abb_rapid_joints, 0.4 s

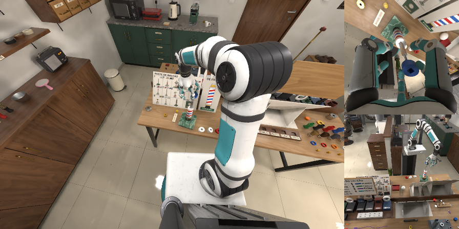R joints -17 20 101 -12 66 141, 549 98 322, -5 -22 -97, -46 -86 22, 73, tips 0 -44 147, 42 -14 146, 27 36 147, -27 36 146, -41 -13 146. Torso joints 755. Base. Camera 12 190 888, 54 2 -84, 3 -100 0
MoveAbsJ [-16.9,19.5,101.3,-12.4,66.0,140.6], vmax, fine, tool0;
g_MoveTo 72.9;
Set_thumb [0.0,-43.9,146.6];
Set_index [41.9,-13.8,146.3];
Set_middle [27.0,36.0,146.6];
Set_ring [-26.6,35.6,146.4];
Set_little [-41.5,-13.5,146.3];
Set_torso [755.0];
Set_base [0.0,0.0,0.0];

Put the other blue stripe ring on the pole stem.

MoveAbsJ [-17.0,23.2,101.9,-12.5,62.8,141.4], vmax, fine, tool0;
g_MoveTo 57.8;
Set_thumb [0.0,-43.8,146.4];
Set_index [42.1,-13.9,146.4];
Set_middle [10.9,32.8,143.5];
Set_ring [-9.6,32.6,143.4];
Set_little [-41.8,-13.5,146.4];
